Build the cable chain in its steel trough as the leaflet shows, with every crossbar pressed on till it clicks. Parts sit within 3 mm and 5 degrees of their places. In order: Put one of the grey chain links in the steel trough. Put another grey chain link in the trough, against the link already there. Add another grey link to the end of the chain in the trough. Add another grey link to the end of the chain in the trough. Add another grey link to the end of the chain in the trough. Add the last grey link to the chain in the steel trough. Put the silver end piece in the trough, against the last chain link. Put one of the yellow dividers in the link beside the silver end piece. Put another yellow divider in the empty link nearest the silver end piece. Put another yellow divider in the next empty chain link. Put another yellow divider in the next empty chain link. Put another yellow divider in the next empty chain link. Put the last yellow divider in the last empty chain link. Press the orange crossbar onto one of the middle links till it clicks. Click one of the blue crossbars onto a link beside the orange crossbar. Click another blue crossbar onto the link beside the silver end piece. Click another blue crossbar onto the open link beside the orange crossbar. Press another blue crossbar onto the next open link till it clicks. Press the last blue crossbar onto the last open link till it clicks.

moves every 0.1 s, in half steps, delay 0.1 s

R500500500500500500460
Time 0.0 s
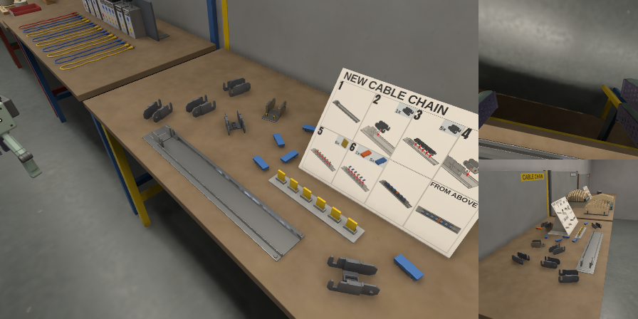C542 R382602370500600500416500555120e334582306

hold
Re500488492
hold
hold
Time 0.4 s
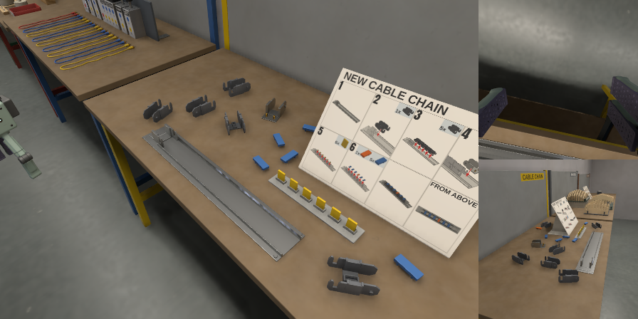C542 R382602370500600500416500555096e334580305

hold
hold
hold
B501501500
B502503499
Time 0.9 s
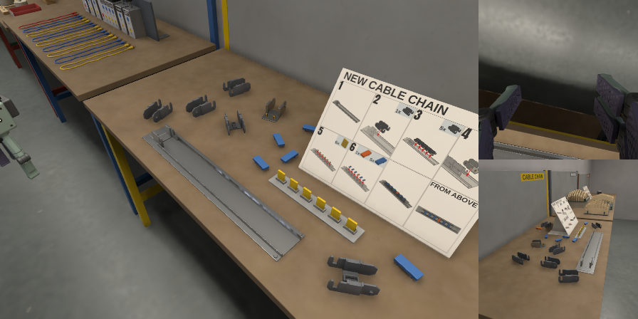C542 R382602370500600500416500555080e334580305

B504507498
B507510497
B509513496
B511517495
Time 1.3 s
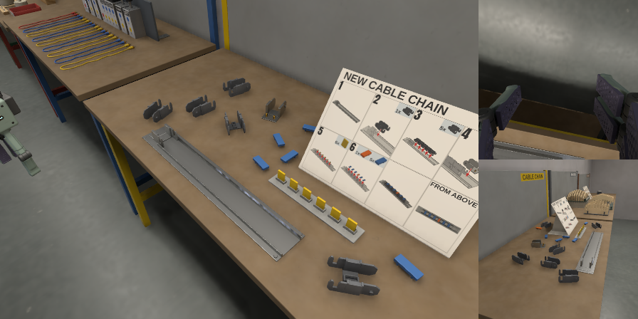C542 R381602374500600500417500555080e333580310

B513520494
B515523494
B517525493
B519528492
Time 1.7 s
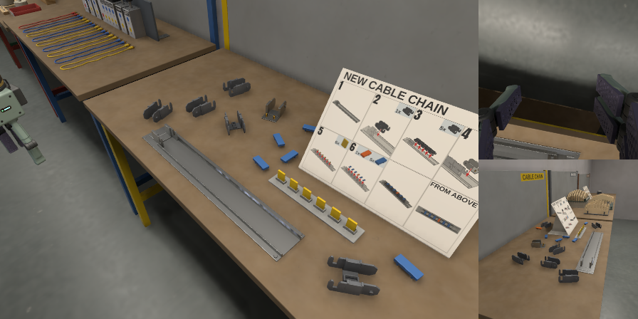C542 R380602384500600500418500557080e330580321

B520530491
B522533490
B524536490
B524537490
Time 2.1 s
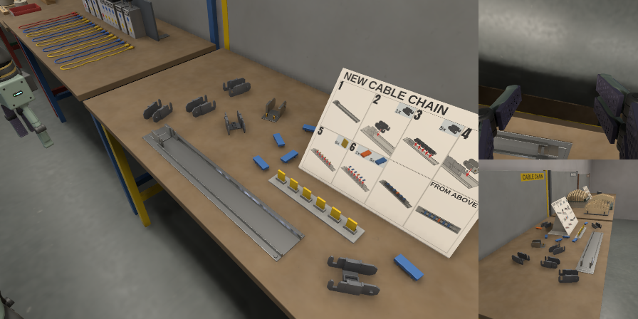C542 R378601399500600500419500559080e326580339

B525538489
B527540488
B528541488
B529543487
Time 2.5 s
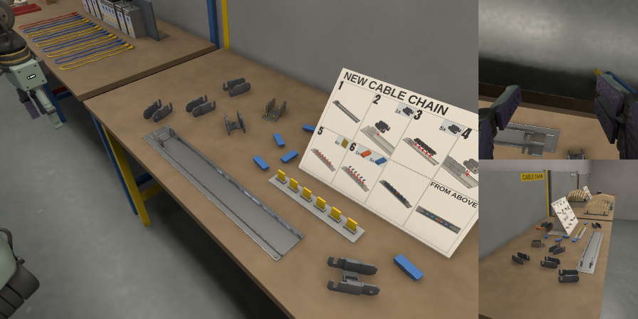C542 R376602418500600500422500562080e323580360

B530544487
B529544487
B529543488
B530544487
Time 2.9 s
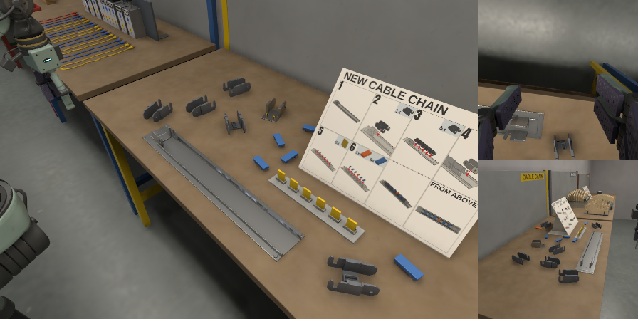C542 R375602440500600500424500565080e319580383

B530544487
B529544487
B528542488
B528541488
